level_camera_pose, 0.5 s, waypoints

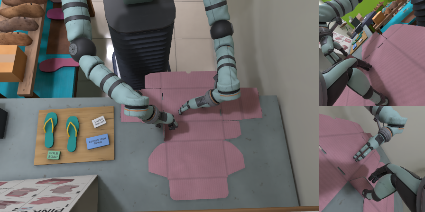R 52 915 249, 0 98 -17, 100 0 0, 28, tips 13 21 104, 17 61 105, 3 63 105. L 171 967 338, -3 100 -1, 97 3 24, 81, tips 13 7 103, 18 -89 104, 4 -90 106. Base. Camera 981, 3 94 34, 100 -4 0
R513729312500598483600500500028t500500500i500500500m500500500 L543742334497600499597503524081t500500500i500500500m500500500 B500500500

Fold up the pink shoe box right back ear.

R513731312500599483600500500031t500497500i500501500m500497500 L543744335500600500597500525081t501499500i500499500m499501501
